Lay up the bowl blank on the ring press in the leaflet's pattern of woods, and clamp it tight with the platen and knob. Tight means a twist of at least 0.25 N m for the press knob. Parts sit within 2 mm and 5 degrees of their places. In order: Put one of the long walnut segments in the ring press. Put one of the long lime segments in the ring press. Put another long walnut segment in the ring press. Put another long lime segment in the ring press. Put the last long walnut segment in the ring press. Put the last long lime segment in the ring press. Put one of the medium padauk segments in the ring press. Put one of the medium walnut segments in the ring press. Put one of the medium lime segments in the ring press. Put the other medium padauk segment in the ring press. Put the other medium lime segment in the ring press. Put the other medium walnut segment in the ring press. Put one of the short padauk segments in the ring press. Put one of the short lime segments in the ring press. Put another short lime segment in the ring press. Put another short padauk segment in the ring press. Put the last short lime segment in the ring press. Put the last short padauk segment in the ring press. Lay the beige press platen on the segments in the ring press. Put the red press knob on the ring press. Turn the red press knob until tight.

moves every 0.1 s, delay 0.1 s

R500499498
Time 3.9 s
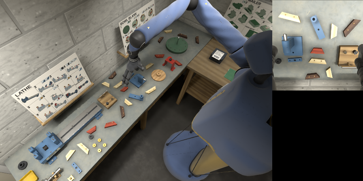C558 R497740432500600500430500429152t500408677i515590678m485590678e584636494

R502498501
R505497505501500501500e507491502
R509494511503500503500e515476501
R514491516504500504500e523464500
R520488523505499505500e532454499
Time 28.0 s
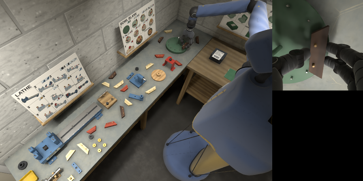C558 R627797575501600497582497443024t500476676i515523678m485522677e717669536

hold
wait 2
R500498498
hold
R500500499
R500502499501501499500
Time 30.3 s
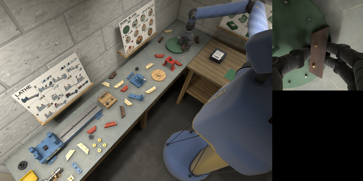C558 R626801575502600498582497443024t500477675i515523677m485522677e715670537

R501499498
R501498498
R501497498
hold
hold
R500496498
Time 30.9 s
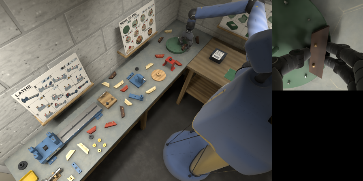C558 R626800575503600498582497443024t500476675i515523677m485522677e715670537

R500495498
hold
Rt500525489m500480492
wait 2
R501496498
R501494498
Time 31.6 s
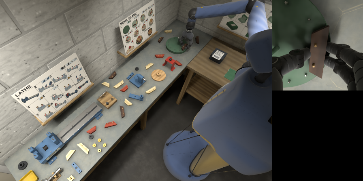C558 R626800575503600498582497443024t500476675i515523677m485522677e715670537

R500494498
R500495498t500523490i500481492m500482493
R500498499t500517494i500485495m500486495
R499501499i500486495
R499502499
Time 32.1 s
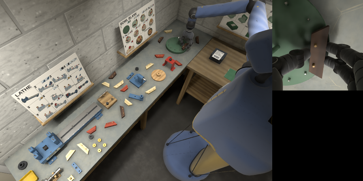C558 R627799575503600498582496443024t500476676i515523677m485522677e716669537

R500502499
R501502499
R500502498
R500503498
R500504498
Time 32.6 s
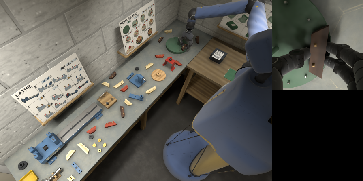C558 R626801575503600498582497443024t500476676i515523677m485522677e715670537

R500506498t500520492i500484494m500484494
R501507498t500523491i500481493m500481493
R501507498t500525489i500477491m500478491
Rt500526488i500478492m500479492e493501502
hold
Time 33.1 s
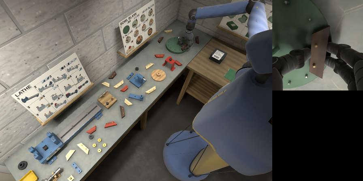C558 R626801576502600499582498443023t500477675i515524677m485523677e715670537

hold
R502504497
R502502497
R502500497
R501498497
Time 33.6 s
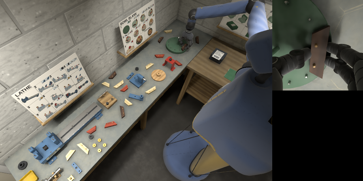C558 R626801576502600498582497443023t500477675i515524677m485523677e715670537

R501497498
R501496498
hold
hold
hold
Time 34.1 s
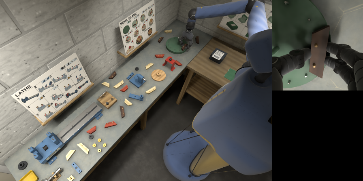C558 R626800576503600498582497443023t500477675i515524677m485523677e715670537

R501499498
R501500498
R501501498
R501501498t500520492i500483494m500484494
Rt500507498i500494499m500494499
Rt500499500i500501500m500501500
Rt500498500i500502500m500502500
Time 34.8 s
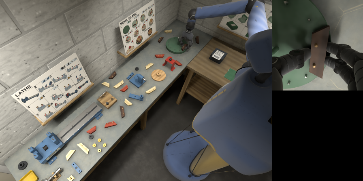C558 R626801575502600498582497443025t500476675i515524678m485523678e715670537

R500501498t500497500i500503500m500503500
Rt500496500i500504500m500504500
Rt500492501i500505500m500506500
Rt500490502i500506500
Rt500489502i500505500m500504500
Rt500489503i500502500
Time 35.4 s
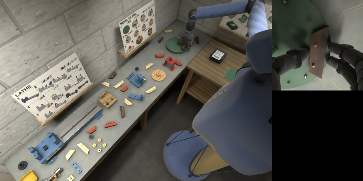C558 R626801575503600498582497443037t500471674i515531678m485531678e715670537

Rt500490503
Rt500491503
R500501499t500491503
hold
hold
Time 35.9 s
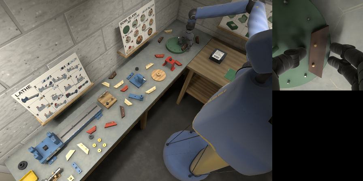C558 R626800575502600498582497443044t500466676i515533678m485532678e715670537

R500497499500500500500
R500491499500500501500
R501482498501500501500t500499500
R501474496502500502500t500503499
R500468490t500505499e511491495
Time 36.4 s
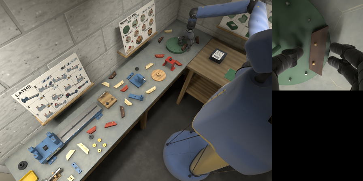C558 R626797576501600499582499443050t500460678i515533678m485532678e718669536

R498466484500501500500t500505499e507489496
R495466473500502500500e506491496
R492468463499503500500
R489472456499504499500
R486477453499504499500t500501500
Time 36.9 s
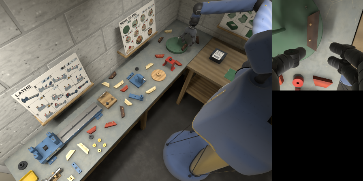C558 R625780565499600501581501441044t500466677i515533678m485532678e725664533

R483484452499504499500e492492502
R482489451499504500500t500499500m500501500e488492503
R481492451499504500500t500499500e485493504
R480493450499504500500t500498500i500501500m500502500e482494504
R478494451499504500500t500499500e478494505
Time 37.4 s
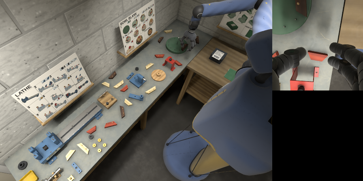C558 R615772537499600501575501434045t500465677i515533678m485533678e718658534

R477496451499504500500t500499500i500502500m500502500e474494506
R475497453499503500500t500499500e469493506
R473497454499503500500t500498500i500502500m500502500e464493506
R470497455499504500500m500501500e459493506
R467498457499504500500m500501500e456493505
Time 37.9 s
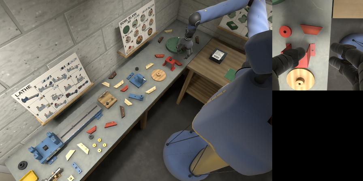C558 R602770512500600501570501429049t500463677i515535678m485535678e698653537

R465499458499503500500i500501500e452494504
R464499461499503500500e452495502
R463500461499503501500e450496500
R465502462499503501500t500499500i500501500m500501500e451498498
R465503462499503500500e450500497
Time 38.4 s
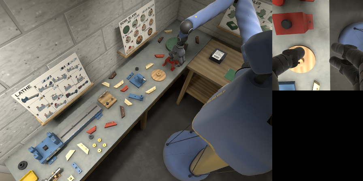C558 R582771490500600501566501425050t500463677i515536678m485536678e668648537

R464504461499503500500e448502494
R464505462500503501500e449504492
R464506462500503501500e450505491
R465507462e450506489
R466508462500502501500e451508487
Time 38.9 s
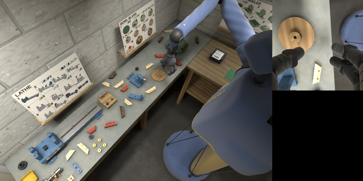C558 R564774472500600500561500421052t500462677i515536678m485536678e642649533

R466511464500502501500e453511486
R467516466499502501500e455515485
R468520472
R472523477500501501500
R478522483
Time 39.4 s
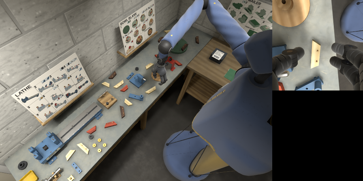C558 R544783452500600500559500419052t500462677i515536678m485536678e611657523

R483518488500501501500
R488513492
R492508494
R496503497
R499500498
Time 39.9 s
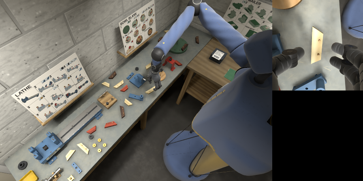C558 R537791447500600500558500418052t500462677i515536678m485536678e604662520

hold
hold
R501503499
R501508499t500501500
R502514500501500499500t500504499i500498500m500498500e497509499
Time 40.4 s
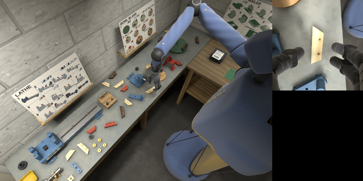C558 R537793447499600500558500418052t500462677i515536678m485536678e603664520

R503519500t500502500e496511499
R502519499t500503499i500497500m500497500
R501518499t500499500i500499500m500499500
R500517499
R499514499
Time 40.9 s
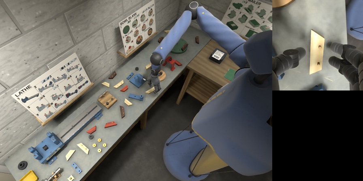C558 R538803448500600500558500418047t500465676i515534678m485534678e601669519

R499510499
R500508498
R501504498
R501501499
hold
